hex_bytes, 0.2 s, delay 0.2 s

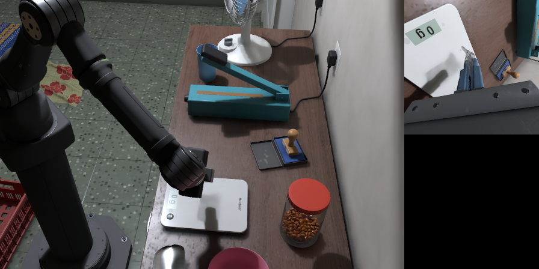R 2 839 712, 18 79 59, 16 -61 77, 2. Camera 1759, 0 70 72, 100 0 0

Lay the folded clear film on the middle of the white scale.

7CF7DE7E881F83E7D3F5C
